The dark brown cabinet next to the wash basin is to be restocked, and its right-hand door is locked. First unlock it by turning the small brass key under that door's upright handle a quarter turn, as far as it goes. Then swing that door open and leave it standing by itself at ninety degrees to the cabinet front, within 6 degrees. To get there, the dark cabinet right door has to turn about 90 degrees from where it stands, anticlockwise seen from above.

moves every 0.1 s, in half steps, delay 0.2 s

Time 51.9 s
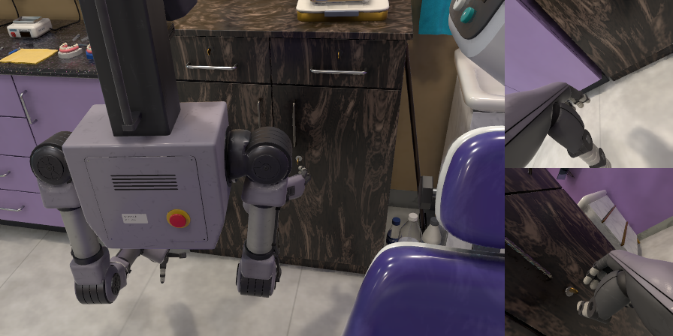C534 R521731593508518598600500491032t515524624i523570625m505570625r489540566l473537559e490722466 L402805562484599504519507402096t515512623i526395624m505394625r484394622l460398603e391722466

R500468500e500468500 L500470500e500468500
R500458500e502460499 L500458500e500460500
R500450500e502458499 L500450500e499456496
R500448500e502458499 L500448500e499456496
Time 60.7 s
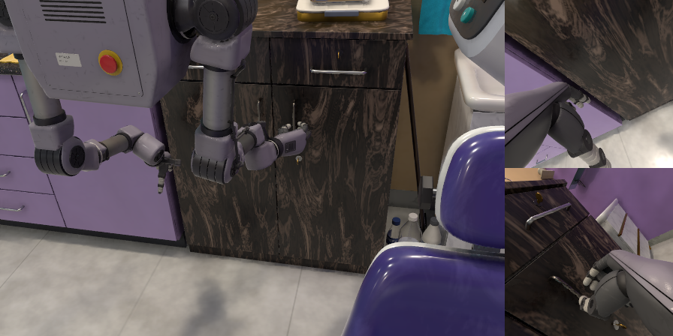C534 R522691597505514599600500495023t515530623i522568625m505567624r489540566l473537560e472646485 L413730590486599507495507400096t515512623i526395624m505394625r484394622l460398603e379647499

R506502524506496499500t500504499i500498500m500498500r500500499l500500499
R506502521506496499500t499492502i500502501m500503502r500500502l500500501
R504502517504496501500
Rr500500501
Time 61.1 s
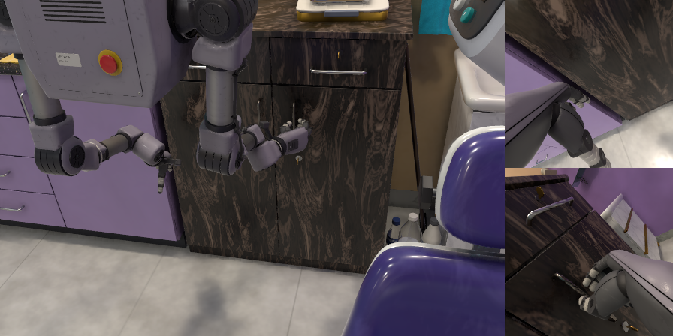C534 R523692602501509600600500499018t515532623i522566625m505565625r489540565l473538559e474645492 L413730590486599507495507400096t515512623i526395624m505394625r484394622l460398603e379647499

hold
hold
R497500503498500499500t500503500i500499500m500497500
R495500506t500501500i500498500m500498500
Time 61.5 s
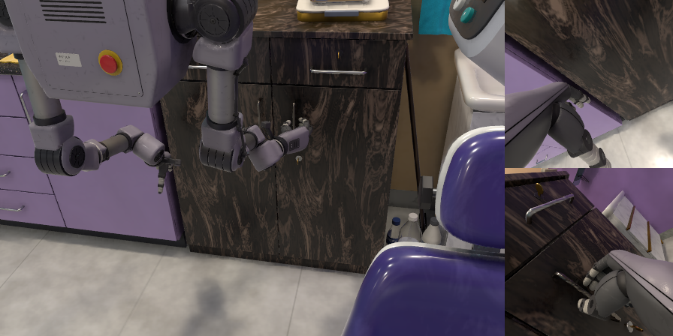C534 R523692603500508600600500500025t515528624i522567625m505567626r489540566l473538559e475645493 L413730590486599507495507400096t515512623i526395624m505394625r484394622l460398603e379647499

Rt501511497i500495499m500494498r500500499l500500499
Rt500501500i500499500m500498500r500500499l500499500
R498500499t500503500i500497500m500495500r500500501
Ri500497501m500496501r500500501l500500501
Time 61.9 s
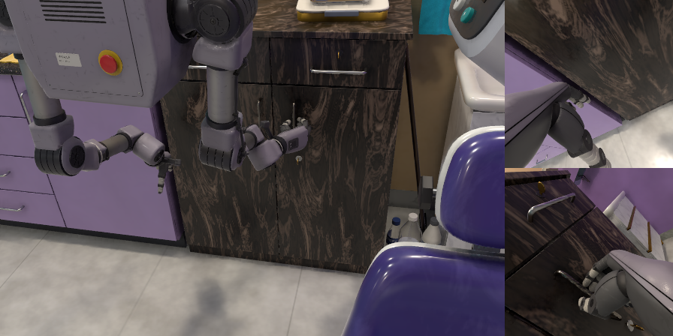C534 R523692604500509600600500500014t516534623i522564625m505562625r489540565l473538559e475645494 L412730590486599507495507400096t515512623i526395624m505394625r484394622l460398603e379647499

Rt500502500m500495500
Rt500503500i500495500m500494500
Rt500504501i499494500m500494500
Ri499494500m500499500
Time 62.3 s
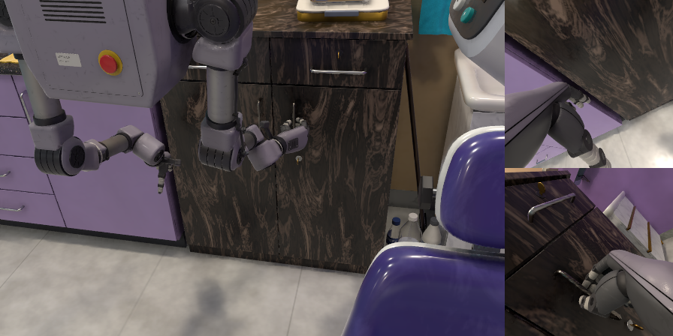C534 R523692604500509600600500500010t515534624i522560626m505558626r489540566l473538560e475645494 L413730590486599507495507400096t515512623i526395624m505394625r484394622l460398603e379647499

Rt500504500i499494500
Rt500506500m500501499
Rt500508497i500494498m500494498r500500499l500500499
Rt502522491i499487494m500486494r500500497l500500498
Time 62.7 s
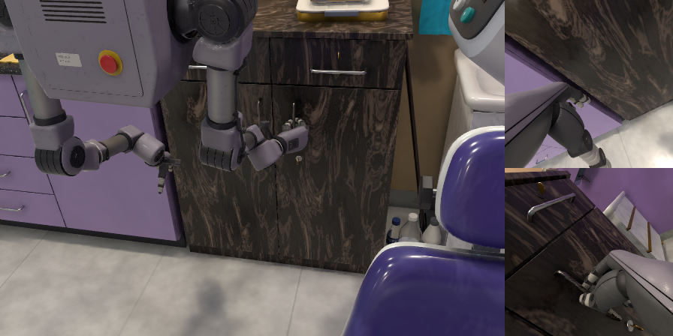C534 R523692604500509600600500500004t515538625i521556627m505558626r489540566l473538560e475645494 L413730590486599507495507400096t515512623i526395624m505394625r484394622l460398603e379647499

Rt505535481i498479490m500480490l500500497
Rt506539477i498478489m500480488r500500497
Rr500500497l500500498
Rt506533480r500500497l500500498
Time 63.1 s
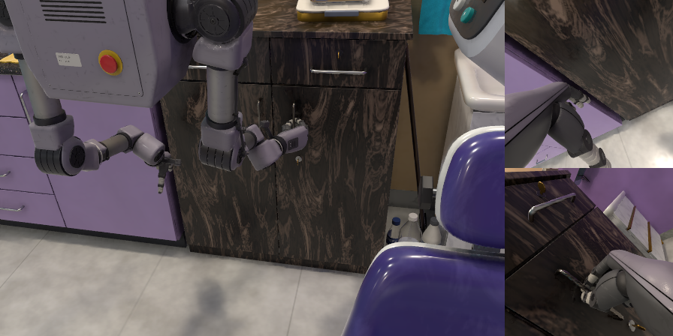C534 R522692605500509600600500500000t514545622i521551624m505548623r489540563l473538557e474645494 L412730590486599507495507400096t515512623i526395624m505394625r484394622l460398603e379647499

Rm500487492r500500497l500500498
Rr500500497l500500498
Rl500500498
Rr500501497l500501498
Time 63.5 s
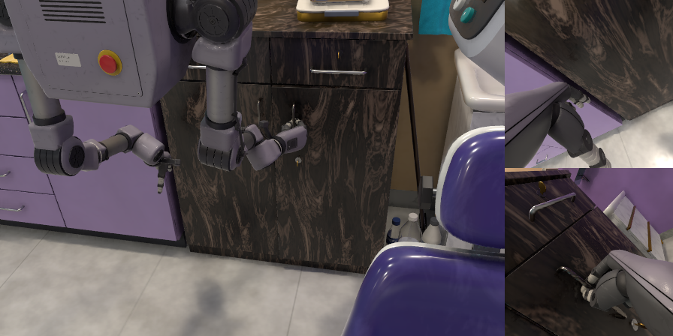C534 R522692604500509600600500500000t514545622i521551624m505548622r489540560l473538555e474645494 L412730590486599507495507400096t515512623i526395624m505394625r484394622l460398603e379647499

R505500494l500501498
R505500491l500501498
R505500488r500501499l500501498
R505500488
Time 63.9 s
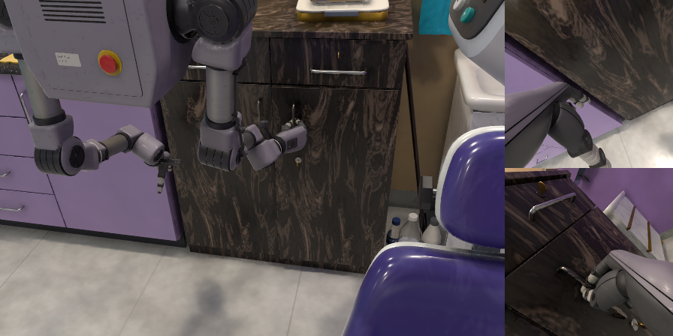C534 R522692604500509600600500500000t514545622i521551624m505548622r488541557l473539553e474645493 L412730590486599507495507400096t515512623i526395624m505394625r484394622l460398603e379647499

R505500488r500502499l500501499
R504500485
R504500483
R504500483500498500500
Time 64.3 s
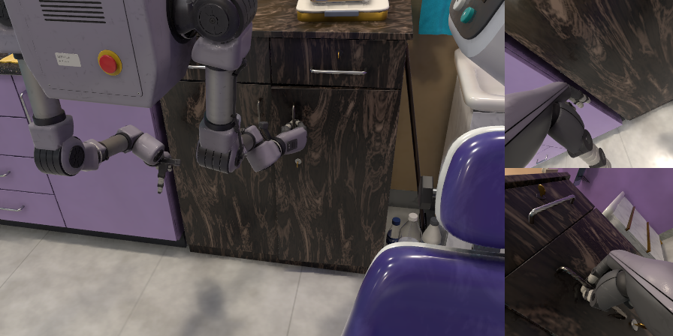C534 R522692602500509600600500500000t514545622i521551624m505548622r488543556l472540551e474645491 L412730590486599507495507400096t515512623i526395624m505394625r484394622l460398603e379647499

R505500481
R506500484
hold
hold
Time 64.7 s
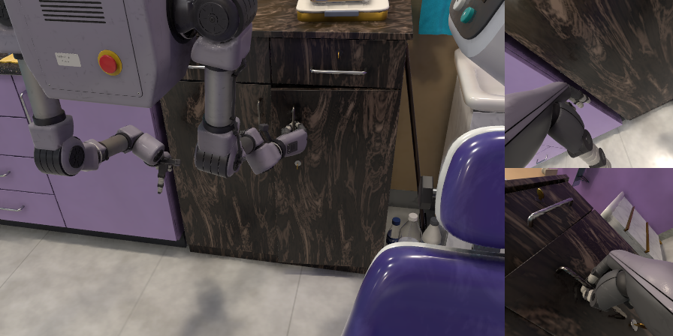C534 R521692599499509600600500501000t514545622i521551624m505548622r488543556l472540551e473646488 L412730590486599507495507400096t515512623i526395624m505394625r484394622l460398603e379647499

hold
R505498491501498498500
R505498481
R505498473
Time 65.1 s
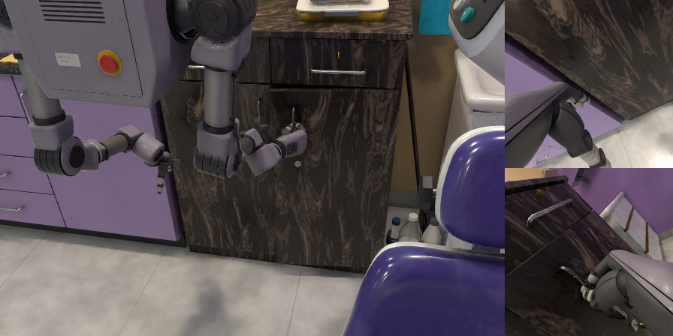C534 R521692598499509600600500501000t514545622i521551624m505548622r488543556l472540551e473646487 L412730590486599507495507400096t515512623i526395624m505394625r484394622l460398603e379647499

R506498471500498500500
R507498469
R508498468
R509498464501498498500
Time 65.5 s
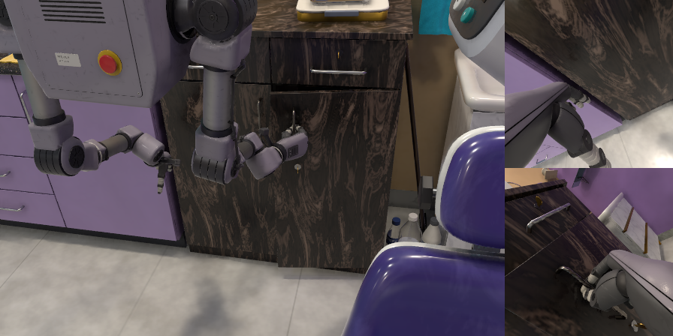C534 R521692593498509600600500502000t514546622i521551624m505548622r488543556l472540551e472646482 L412730590486599507495507400096t515512623i526395624m505394625r484394622l460398603e379647499

R512498463501496498500
R512498461
R513498459500498500500
R513498459500498500500
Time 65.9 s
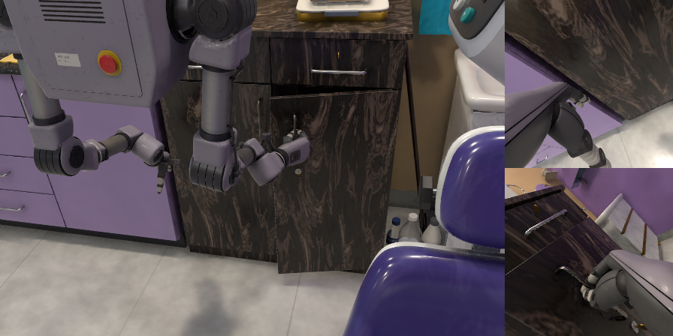C534 R522692585496509600600500504000t514546622i521551624m505548622r488543556l472540551e471647475 L412730590486599507495507400096t515512623i526395624m505394625r484394622l460398603e379647499

R515498460501496498500
R516498459501496498500
R516498459
R519498458500496500500
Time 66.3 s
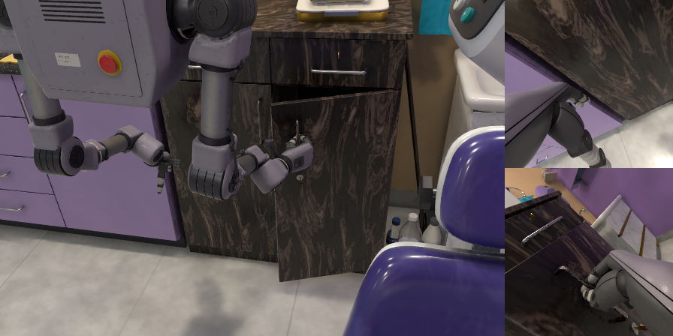C534 R524692576494509599600500506000t514546622i521551624m505548622r488543556l472540551e472646467 L412730590486599507495507400096t515512623i526395624m505394625r484394622l460398603e379647499

R520498460
R523496459
R523498459501496498500
R525496461
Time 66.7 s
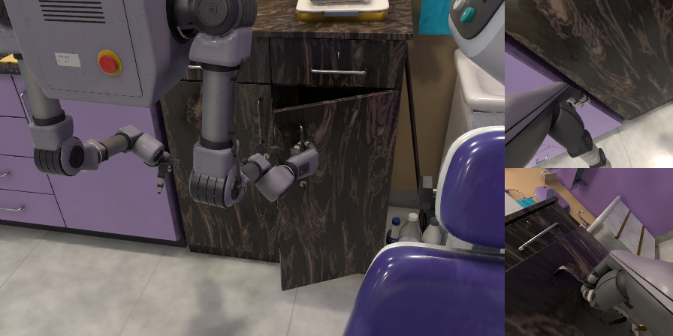C534 R526692569492509599600500508000t514546622i521551624m505548622r488543556l472540551e473646461 L412730590486599507495507400096t515512623i526395624m505394625r484394622l460398603e379647499

R526496462500496500500
R526496462
R528498466501496498500
R527496468
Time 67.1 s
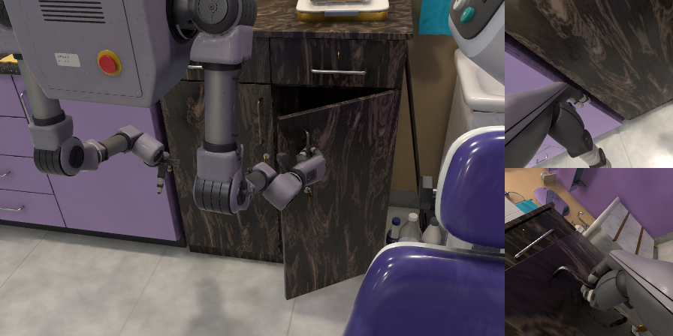C534 R530692559490510599599500510000t514546622i521551624m505548622r488543556l472540551e477644452 L412730589486599507495507400096t515512623i526395624m505394625r484394622l460398603e379647499

R527496470
R529496472502498501500
R530496473502496501500t505526485i499485493m500491494r500501498l500501498
R528496476t504518491i499490496m500495497
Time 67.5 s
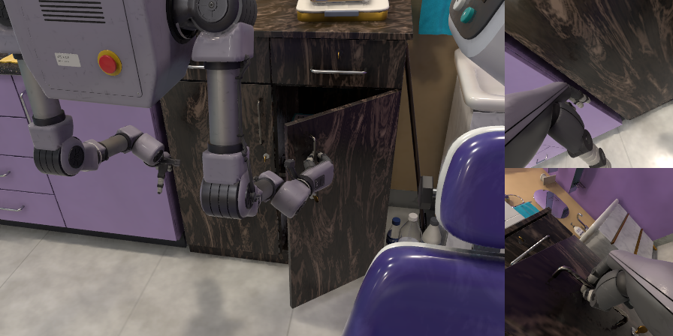C534 R535692551488509599599500512000t514546622i521551624m505548622r488543556l472540551e481643446 L412730589486599507495507400096t515512623i526395624m505394625r484394622l460398603e379647499

R526496478501498498500t502510495i500494498m500499500r500501498
R524498481501498498500t501502499i500498500m500503502r500501498l500501498
R522498482t501497500i500501500m500505502r500501500l500501500
R521498484500498500500t501497500i500501500r500499502l500499502
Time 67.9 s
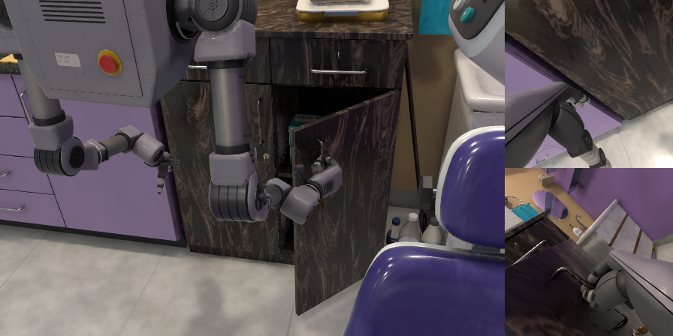C534 R539692546487509599599500513000t514544622i521552625m505549623r488544554l472541549e485642443 L412730589486599507495507400096t515512623i526395624m505394625r484394622l460398603e379647499

R517498486m500503501r500498504l501498504
R510500490500498500500t503514494i499493497m500494497r500498505l501498505
Rt505529485i499485493m500486492r500499503l500499503
Rt506535480i499482491m500483490r500500501l500500501
